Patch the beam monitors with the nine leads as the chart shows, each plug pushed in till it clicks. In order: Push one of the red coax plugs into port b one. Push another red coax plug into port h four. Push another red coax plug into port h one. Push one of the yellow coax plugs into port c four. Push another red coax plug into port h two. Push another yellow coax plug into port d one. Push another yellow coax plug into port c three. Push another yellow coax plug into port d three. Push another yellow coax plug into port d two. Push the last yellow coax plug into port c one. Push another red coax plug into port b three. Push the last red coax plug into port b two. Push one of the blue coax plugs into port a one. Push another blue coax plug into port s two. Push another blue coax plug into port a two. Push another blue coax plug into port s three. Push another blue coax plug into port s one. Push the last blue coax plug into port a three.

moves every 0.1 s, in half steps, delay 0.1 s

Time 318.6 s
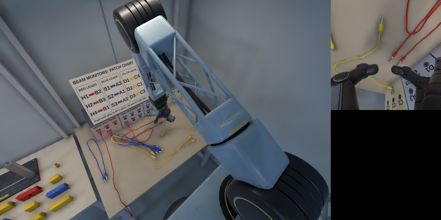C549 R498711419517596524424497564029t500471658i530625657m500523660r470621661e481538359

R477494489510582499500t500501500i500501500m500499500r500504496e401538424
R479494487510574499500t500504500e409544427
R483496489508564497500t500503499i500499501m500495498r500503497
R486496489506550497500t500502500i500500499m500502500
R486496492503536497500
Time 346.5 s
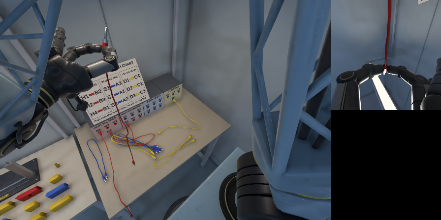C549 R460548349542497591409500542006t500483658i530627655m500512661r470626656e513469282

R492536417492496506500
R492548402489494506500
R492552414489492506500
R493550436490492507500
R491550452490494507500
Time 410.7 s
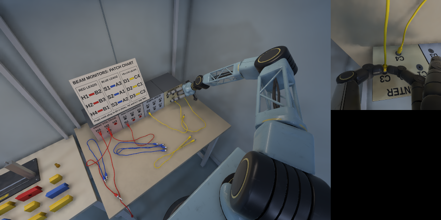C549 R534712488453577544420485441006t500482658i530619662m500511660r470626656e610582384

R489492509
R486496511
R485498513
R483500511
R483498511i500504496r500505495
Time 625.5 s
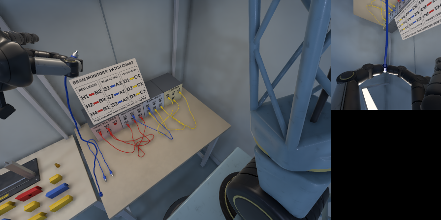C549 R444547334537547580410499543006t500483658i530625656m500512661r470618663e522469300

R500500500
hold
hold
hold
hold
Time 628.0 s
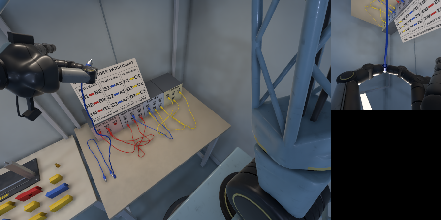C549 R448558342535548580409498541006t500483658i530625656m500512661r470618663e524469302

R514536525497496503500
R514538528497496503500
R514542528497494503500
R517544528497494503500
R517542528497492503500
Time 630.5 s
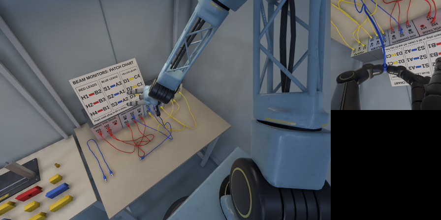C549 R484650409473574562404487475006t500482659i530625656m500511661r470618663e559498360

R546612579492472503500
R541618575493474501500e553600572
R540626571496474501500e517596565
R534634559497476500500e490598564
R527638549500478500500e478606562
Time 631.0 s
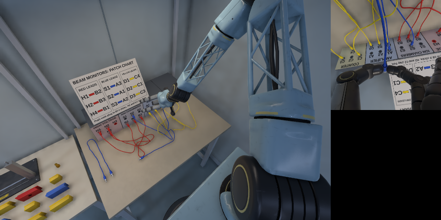C549 R495684427459577549413484453006t500482659i530625656m500511660r470618663e569523378

R513640547500480500500e458610560
R499636552500482500500e442612553
R478606560500488500500e445596541
R462570564500494500500
R459532558
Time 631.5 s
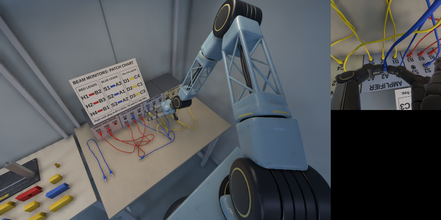C549 R492710440453577544419483443006t500482659i530625656m500511660r470618663e559548390

R468516544
R479504527
R490502510
hold
hold
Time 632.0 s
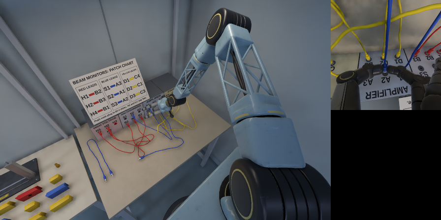C549 R488712446454577544419483443006t500482659i530625656m500511660r470618663e555552391

hold
hold
hold
hold
R499500501
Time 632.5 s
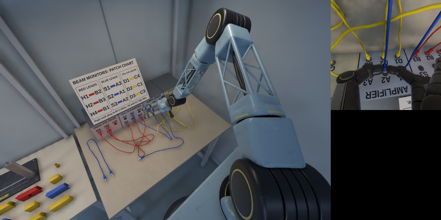C549 R488712446454577544419484443006t500482659i530625656m500511660r470618663e555552391

R496502504
R492502506
R490502507
R492502509
R492502509
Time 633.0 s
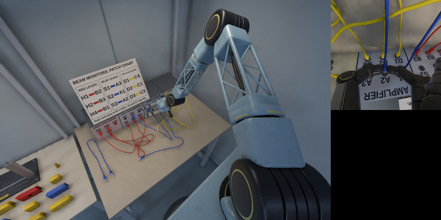C549 R486713448454577544419483443006t500482659i530625656m500511660r470618663e554553392

R492502509
R492500509
R493500507
R494500509
R494500509
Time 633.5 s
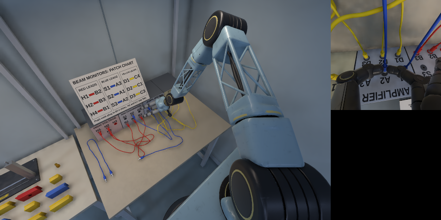C549 R484713450454577544419483443006t500482659i530625656m500511660r470618663e553554392

R494500509
R493500507
R493500507
R492498509r500507494
R492496509r500505495
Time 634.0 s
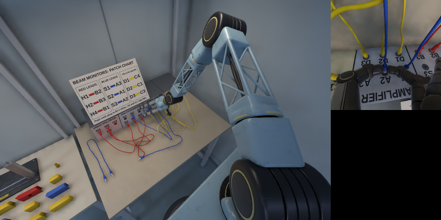C549 R483713452453577543420483443006t500482659i530625656m500511660r470621660e553555392

R492492509r500505495
R492490509r500505495
R493488510r500505495
R493490510r500506494
R492490509
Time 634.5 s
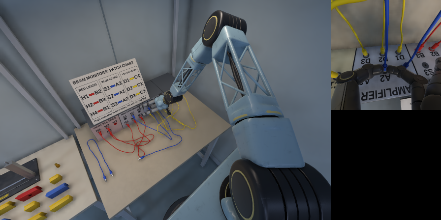C549 R483712452454577543419483443006t500482659i530625656m500511660r470629653e553553392

R489492511r500498502
R487494513r500495505
R486498514
R485498516r500495505
R483498520
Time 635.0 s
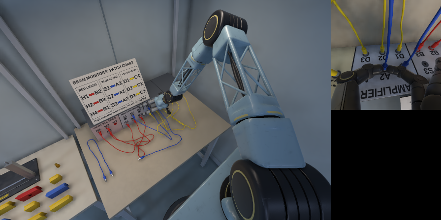C549 R482711453453577543420484442006t500482659i530625656m500511660r470628653e553554392

R499502501500500500500
R499498499500504500500
R500500497r500498502
Rr500497503
Rr500496504
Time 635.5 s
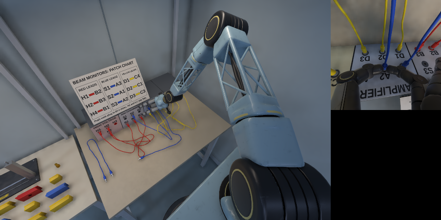C549 R482711453452576543421484441006t500482659i530625656m500511661r470627654e554554392

Rr500495505
Rt500516490m500477483r500498502
R499498499t500508496m500488493r500500499
Rt500500499m500499500
Rt500499500m500501500r500501499
R499498499
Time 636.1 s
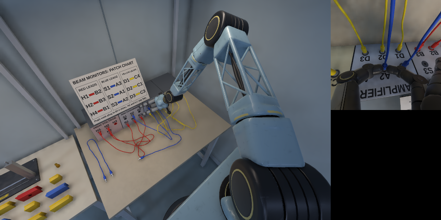C549 R482711453452576543421484441006t500481659i530625656m500511661r470626656e554554392

R499498501499506499500t500499500m500502500
Rt500498500m500503500
Rt500494500m500506500
Rt500493499m500509499r500499500
Rt500494499m500509499r500499501
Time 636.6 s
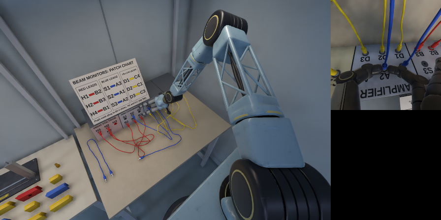C549 R482711453453576544420484442014t500478659i530625656m500515661r470627655e553553392

Rt500498499r500498501
Rr500498502
Rr500498501
Rr500497502
Rr500498501
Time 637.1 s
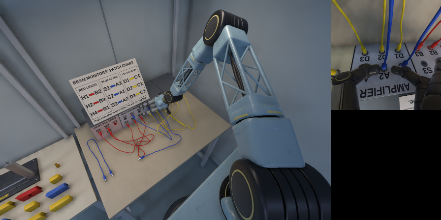C549 R482711452452576543421484441025t500475658i530625656m500523660r470625657e554553392

Rr500497502
Rr500497502
R508496494r500497502
R520490477r500497502
R532472450499504499500r500497501
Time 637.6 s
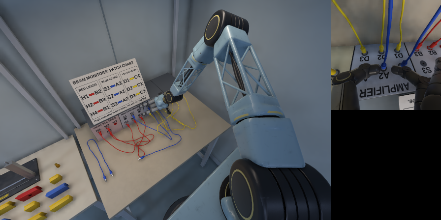C549 R484710451452576544420483442025t500475658i530625656m500523660r470618663e554551391

R538450422499498499500r500503497
R523450397503484500500r500506495e532438479
R499472376506466503500
R477494364510450507500r500506495
R467500360511440511500r500505496
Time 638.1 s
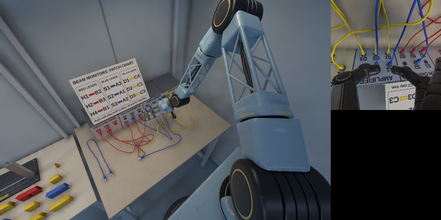C549 R486701424444574536433485427025t500475658i530625656m500523660r470618663e561541388

R465502367509436508500r500505496e572534507
R470502380503434503500r500505496
R475504397499438496500r500504496
R481504425499454490500
R486500449499468490500
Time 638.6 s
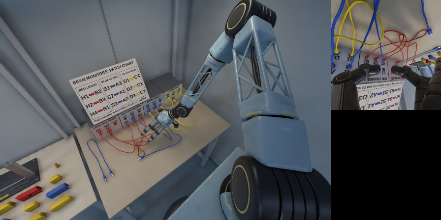C549 R479702396433574507477488403025t500475658i530625656m500523660r470623658e571545388

R487498462499476490500
R491500466497478489500
R490500468499480487500e514506500
R489500466499480487500e516510501
R487498462500480489500e500502500
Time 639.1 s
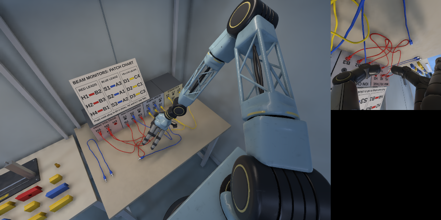C549 R477702388439579496493489401025t500475658i530625656m500523660r470624657e573545388

R487500462501478487500e456480499
R484500456501478484500e404456492
R483500455501478482500e370440484
R483500452503478480500e354440474
R484500453504478482500e353444467
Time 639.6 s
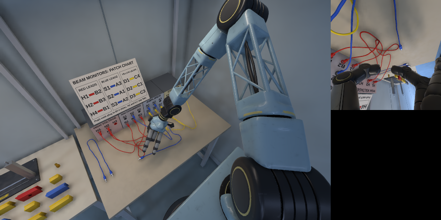C549 R473702378451586486510490401025t500475658i530625656m500523660r470624657e552536386

R481500448504476482500e354448460
R477500435506472480500e358456455
R476500428506474480500e375466455
R480498438504480487500e409478464
R488500455503488491500e446488478
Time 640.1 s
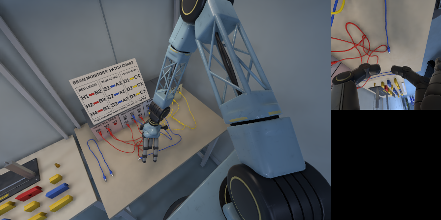C549 R468702361469593482531492405025t500475658i530625656m500523660r470624657e524527377

R496500479501494496500e474494489
Re487496493
hold
hold
hold
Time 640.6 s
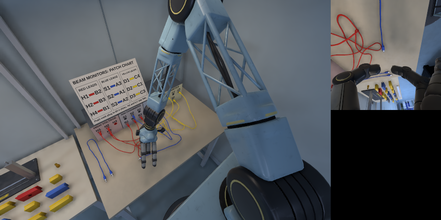C549 R468702359472594482534492406025t500475658i530625656m500523660r470624657e521526375

hold
hold
R511500506t500501500m500499500
R523502514501498496500t500504500m500496500
R540516525504496493500t500504498i500498502m500494497r500498502
R544536527507494487500t500501500i500500501m500499500r500501500
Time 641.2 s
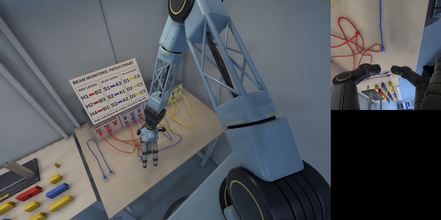C549 R472703361474595482535492407019t500477658i530625657m500520660r470624657e519526374

R538570524510494482500m500499500
R520592514510492479500t500505498i500496503m500491497r500496503
R504602504510494482500t500500501i500499500m500500501r500499500
R497598500508496486500t500502499i500501499m500497499r500501499
R501582499506498491500t500500501m500504502
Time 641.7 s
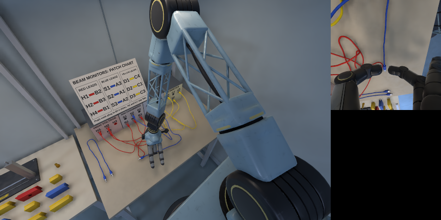C549 R477725365488599488538493408014t500479657i530619662m500516659r470619662e504543376

R501566499
R499546499i500505496r500505496
R500532500i500504496r500505496
Ri500503497r500503497
R499504499
